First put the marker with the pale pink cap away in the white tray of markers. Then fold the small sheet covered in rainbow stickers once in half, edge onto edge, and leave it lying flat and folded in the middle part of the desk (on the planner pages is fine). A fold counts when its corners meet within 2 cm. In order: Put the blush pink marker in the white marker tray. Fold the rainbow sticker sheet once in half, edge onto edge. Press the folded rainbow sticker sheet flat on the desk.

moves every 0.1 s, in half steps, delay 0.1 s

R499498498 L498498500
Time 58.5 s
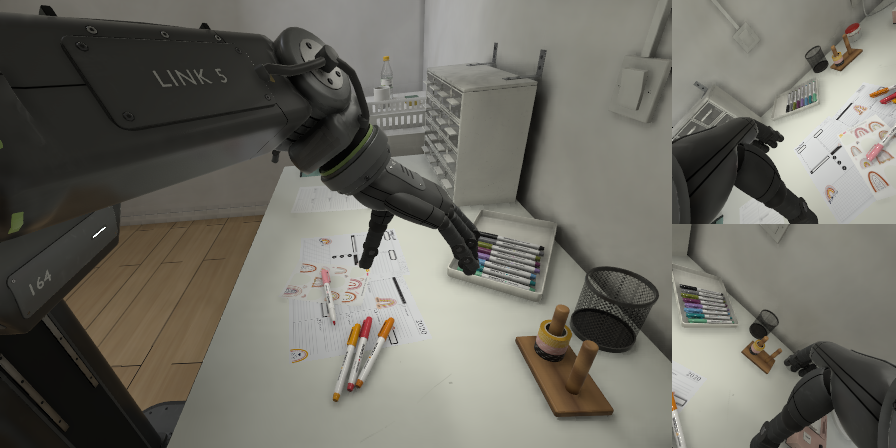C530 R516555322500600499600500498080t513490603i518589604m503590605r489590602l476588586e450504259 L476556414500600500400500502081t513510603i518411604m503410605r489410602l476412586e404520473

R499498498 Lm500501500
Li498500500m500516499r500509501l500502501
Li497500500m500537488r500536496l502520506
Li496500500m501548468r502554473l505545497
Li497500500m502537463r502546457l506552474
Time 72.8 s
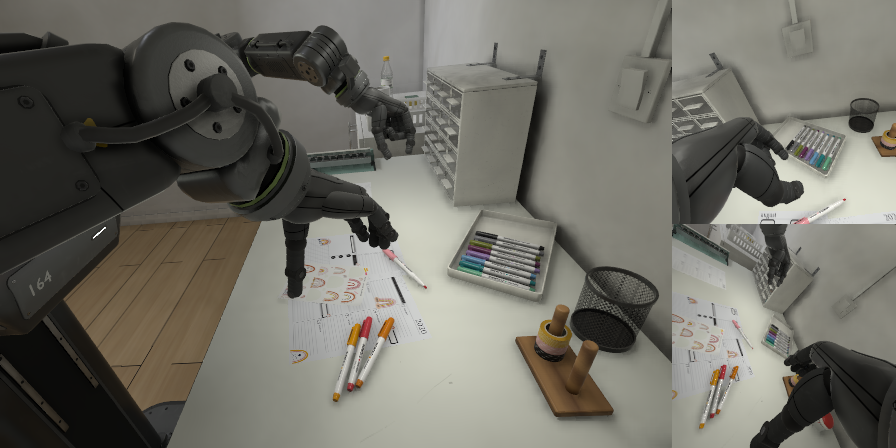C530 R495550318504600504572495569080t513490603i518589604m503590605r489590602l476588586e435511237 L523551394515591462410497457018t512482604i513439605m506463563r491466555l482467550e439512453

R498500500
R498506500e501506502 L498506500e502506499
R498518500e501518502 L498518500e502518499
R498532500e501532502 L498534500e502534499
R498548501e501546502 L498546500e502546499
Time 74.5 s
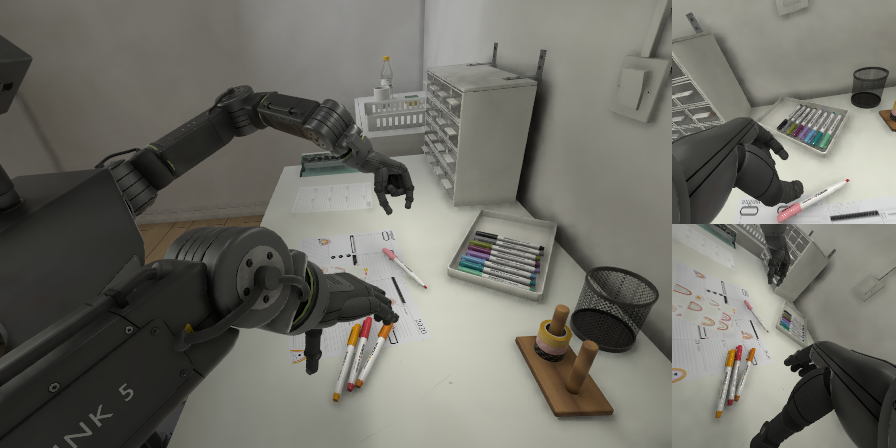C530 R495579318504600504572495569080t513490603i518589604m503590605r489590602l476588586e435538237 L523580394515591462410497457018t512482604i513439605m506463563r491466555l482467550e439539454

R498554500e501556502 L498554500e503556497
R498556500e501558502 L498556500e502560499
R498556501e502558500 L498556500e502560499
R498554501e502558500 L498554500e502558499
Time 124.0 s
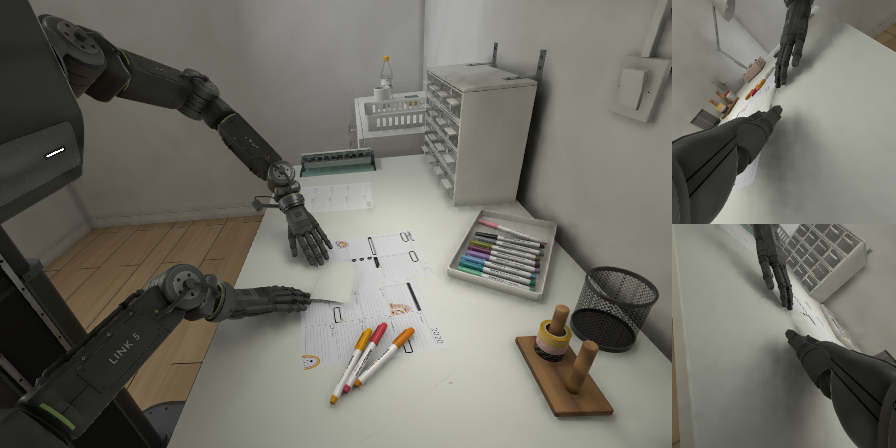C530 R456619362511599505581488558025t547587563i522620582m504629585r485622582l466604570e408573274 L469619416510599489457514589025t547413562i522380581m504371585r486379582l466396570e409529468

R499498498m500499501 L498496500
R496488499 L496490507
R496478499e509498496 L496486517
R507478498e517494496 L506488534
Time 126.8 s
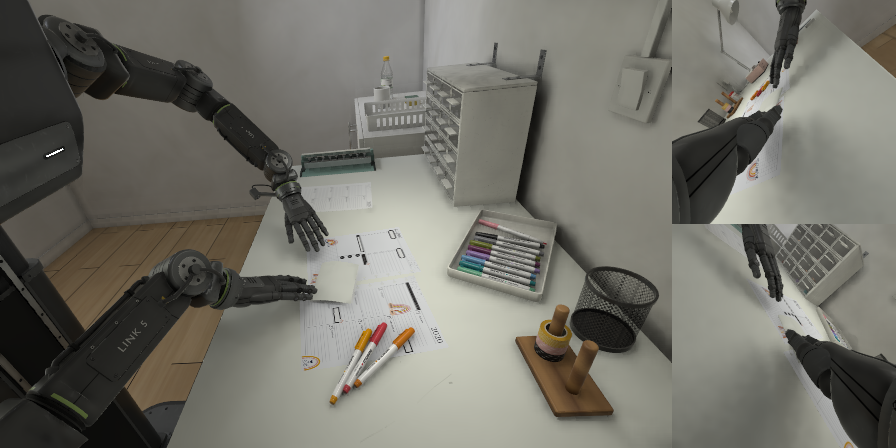C530 R459614364511599505581488558023t547587563i522620581m504626590r485622582l466604570e412572275 L469614421510599489457514589025t547413562i522380581m504371586r486379582l466396570e405524470

R501532513 L509528465
R499532506 L500530484
R498524501m500503496 L498524493
R498514500m501500499 L499512498
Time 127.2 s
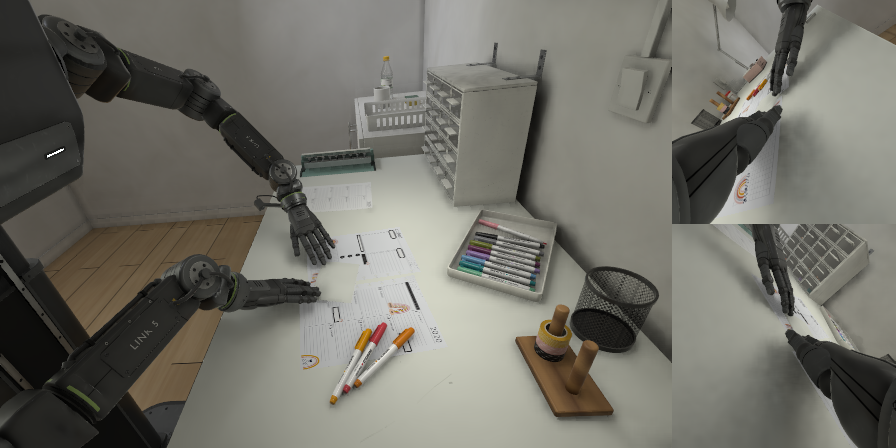C530 R460618367512599505581488558024t547587563i522620581m503628587r485622582l466604570e412573279 L471619415510599489457514589025t547413562i522380581m504371586r486379582l466396570e410529467

R498502500m501500499 L499498498
R499490498m501500499 L499486498
R499472498m502500498e516494496 L498470500
R499458498m502500498 L498458500
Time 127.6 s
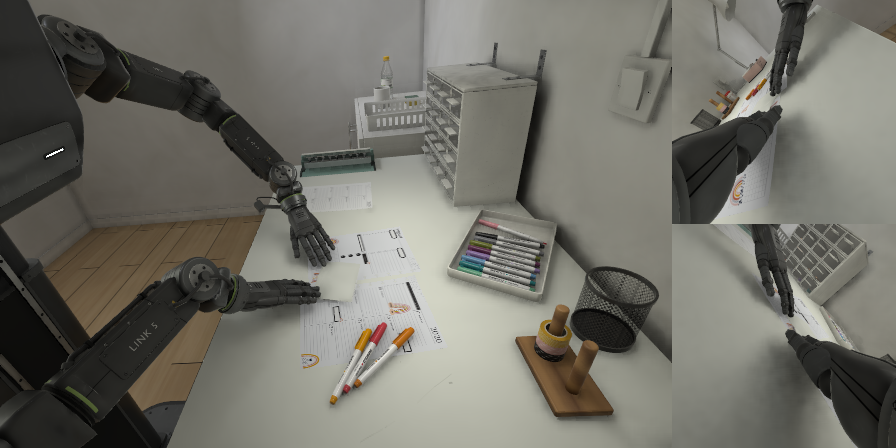C530 R460618367512599505581487558024t547587563i522620581m503629586r485622582l466604570e411573279 L471619415510599489457514589025t547413562i522380581m504371585r486379582l466396570e410530467

R498462500m501500499 L498462500
Rm499499500
Rm499499500
Rm499502497
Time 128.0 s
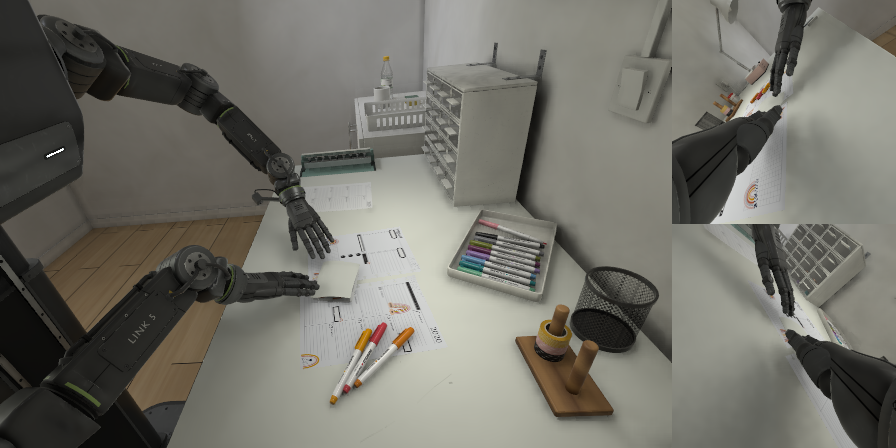C530 R460614367512599505581488558023t547587563i522620581m504626590r485622582l466604570e413572278 L471614415510599489457514589025t547413562i522380581m504371585r486379582l466396570e409526469

L499496498
Rm500504495
R499498498
R498492493 L498492501
R495468472m500499500 L491468520
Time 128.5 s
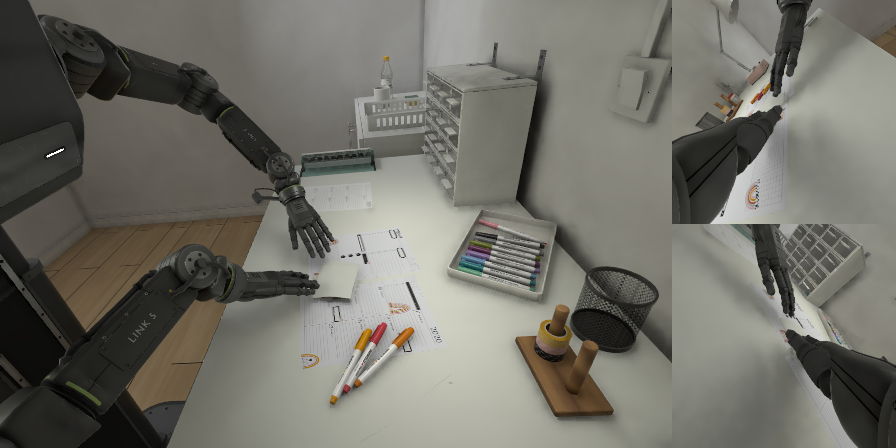C530 R460613367511599505581488558023t547587563i522620581m504626589r485622582l466604570e413572278 L471614415510599489457514589025t547413562i522380581m504371585r486379582l466396570e409526469

R492438449m500503497 L481438543
R489414427m500503496 L472414561
R487402419 L468402568
R486398414m500500499 L467398572
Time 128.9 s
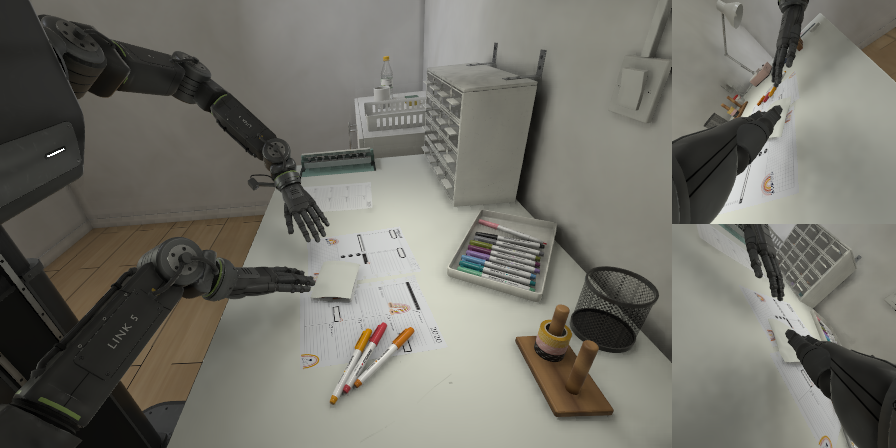C530 R459604359512599505581487558023t547587563i522620581m504627588r485622582l466604570e413570272 L468605422510599489457514589025t547413562i522380581m504371585r486379582l466396570e405519472

R485404418m500499500e511464424 L470402571
R489428437m500503496 L477428552
Rm500504495
L493482511
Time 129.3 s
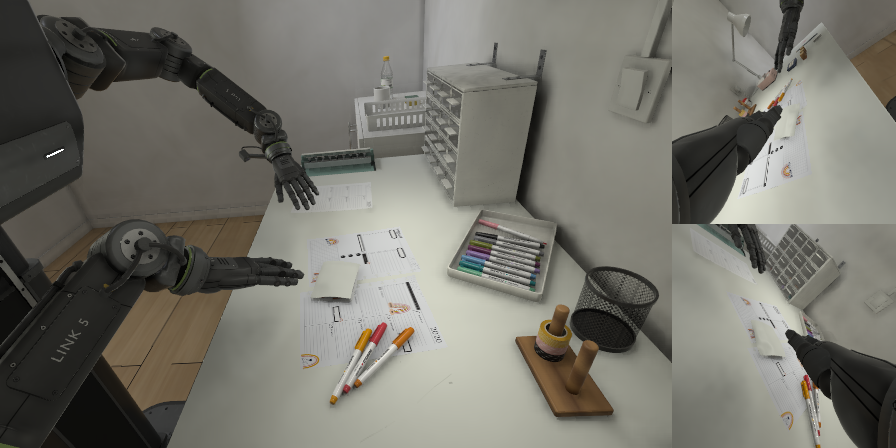C530 R457591348512599505581487558022t547587563i522620581m504625590r485622582l466604570e414566261 L464591432511599489457514589025t547413562i522380581m504371585r486379582l466396570e397506475

hold
hold
hold
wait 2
R488526524
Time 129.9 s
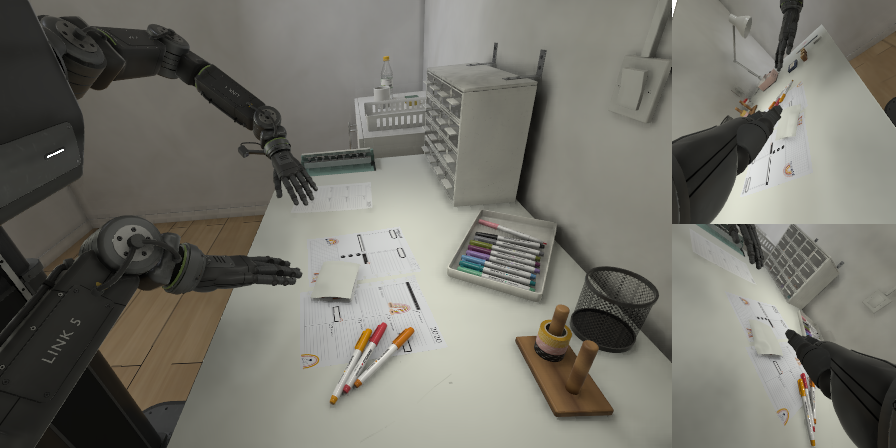C530 R457589347511599505581488558023t547587563i522620581m504626589r485622582l466604570e414564259 L464590433510599489457514589025t547413562i522380581m504371585r486379582l466396570e396505475

R475556549
R466580570
R460588579
R457590580
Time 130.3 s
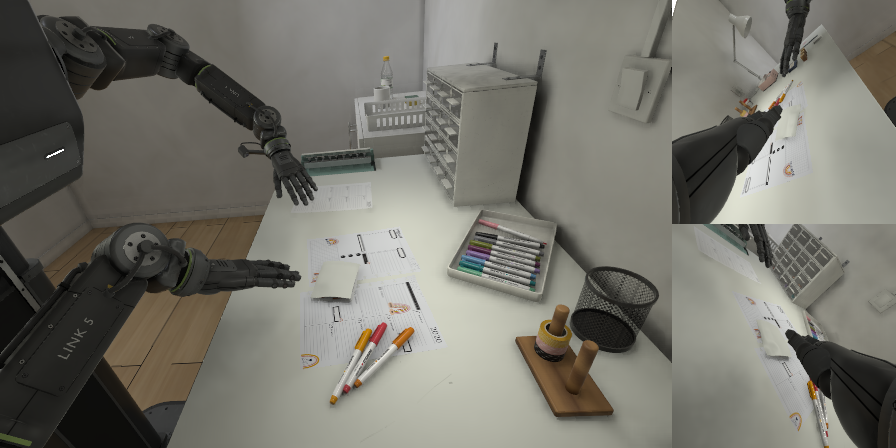C530 R455596352511599505581488558023t547587563i522620581m504626589r485622582l466604570e412568264 L464590433510599489457514589025t547413562i522380581m504371585r486379582l466396570e396505475

R458590578
R466586564
R478578546e483514543
R487564526
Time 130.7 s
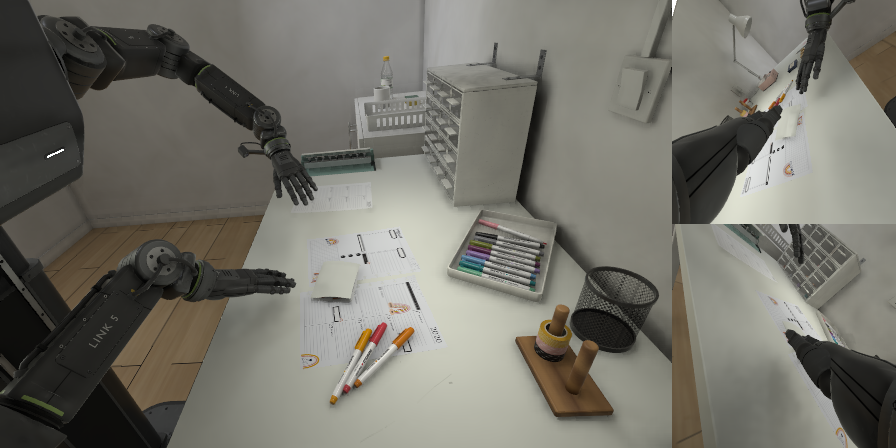C530 R449610365511599505581488558023t547587563i522620581m504626589r485622582l466604570e407573275 L464590433510599489457514589025t547413562i522380581m504371585r486379582l466396570e396505475

R493550513
R495532503
hold
R499500498m501501498
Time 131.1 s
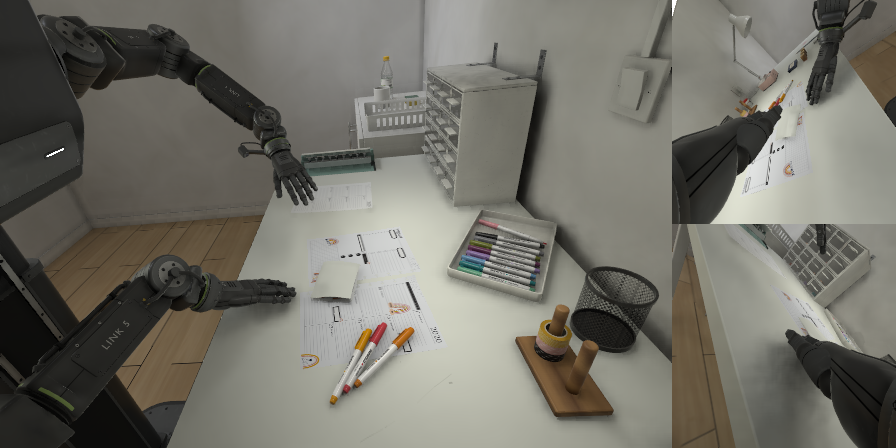C530 R448619368512599505581488558024t547587563i522620581m503628587r485622582l466604570e405574278 L464590433510599489457514589025t547413562i522380581m504371585r486379582l466396570e396504475

R500488498m501501498
R500472498
R497454495
R483436477m500500499
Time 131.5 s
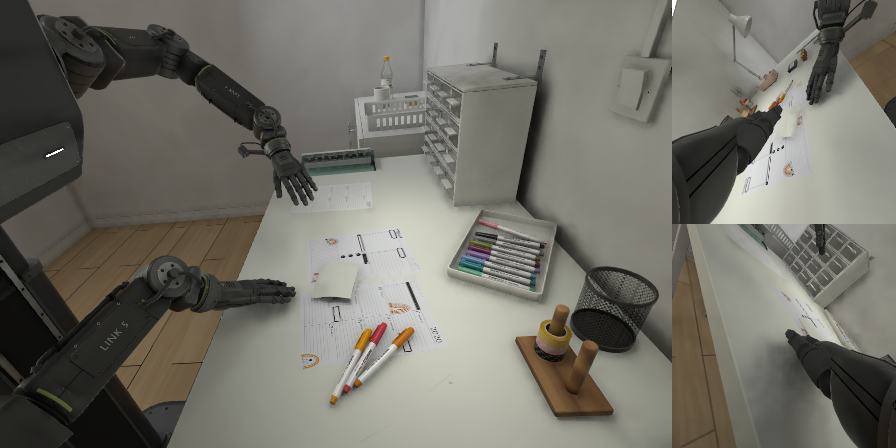C530 R448618368512599505581487558024t547587563i522620581m503627588r485622582l466604570e405574278 L464590433510599489457514589025t547413562i522380581m504371585r486379582l466396570e396505475

R471426460
R471442460
R480464472m500501499
Rm500501499
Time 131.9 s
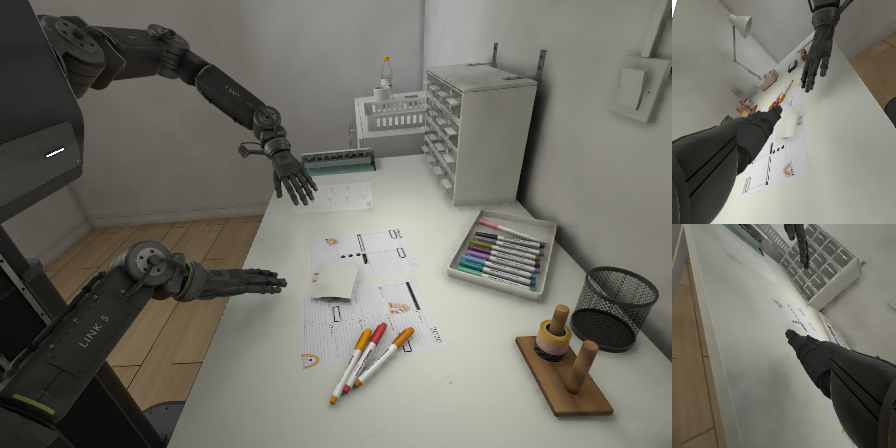C530 R445608364512599505581487558023t547587563i522620581m504625590r485622582l466604570e404573274 L464590433510599489457514589025t547413562i522380581m504371585r486379582l466396570e396504475

Rm500503496
Rm500503496
hold
R505502497
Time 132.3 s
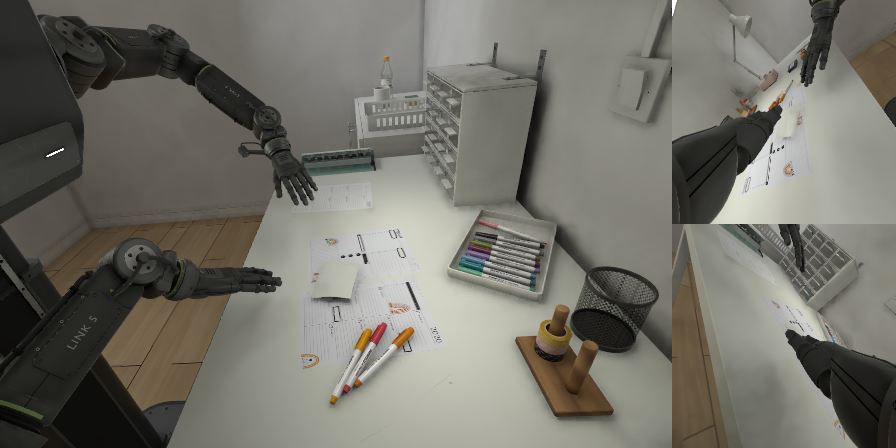C530 R444606362511599505581488558023t547587563i522620581m504626589r485622582l466604570e404573272 L464590433510599489457514589025t547413562i522380581m504371585r486379582l466396570e396505475

R540518498e528494503
R579538499e548490508
R591554498
R581562498
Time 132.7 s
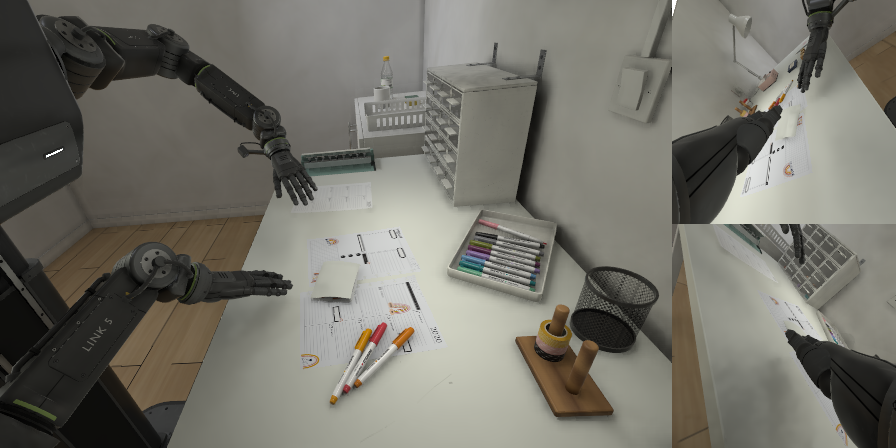C530 R451610362511599505581488558023t547587563i522620581m504626589r485622582l466604570e407573273 L464590433510599489457514589025t547413562i522380581m504371585r486379582l466396570e396505475

R550558496
R523548498
R509530498
hold
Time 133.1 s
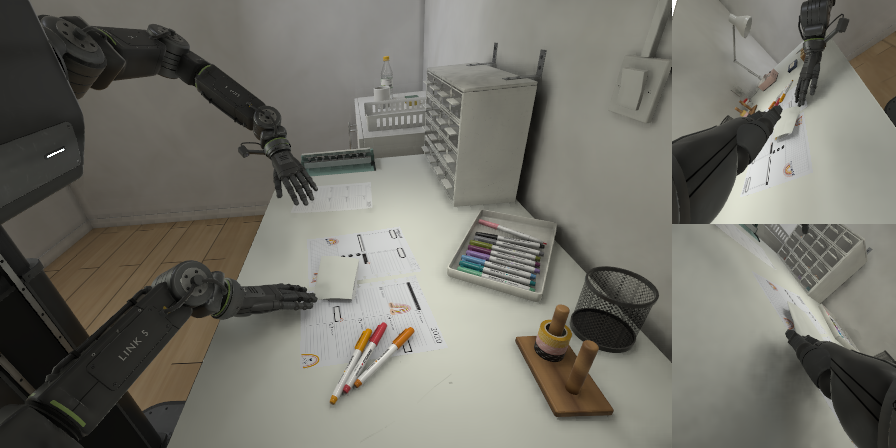C530 R459618362511599505581488558024t547587563i522620581m504628587r485622582l466604570e411572274 L464590433510599489457514589025t547413562i522380581m504371585r486379582l466396570e396504475

R500502498
R499490498m500500499
R499472498m500500499
R495456495m500500498
